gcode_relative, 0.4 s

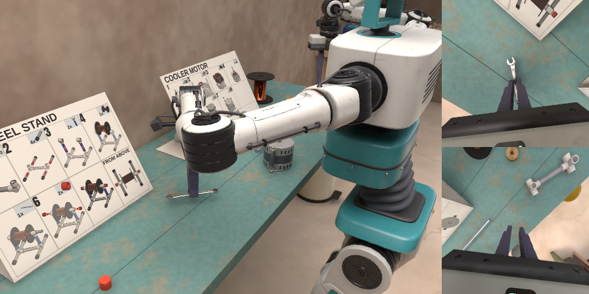R 331 -380 178, 0 0 -100, -80 -60 0, 20. L 394 313 39, 0 0 -100, 74 -67 0, 10. Base. Camera -172 991 618, 51 -73 -45, -82 -58 0

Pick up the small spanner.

T2 G91 G1 X-11.7 Y-40.5 Z18.0 A0.0 B-0.3 C40.2 S0.0
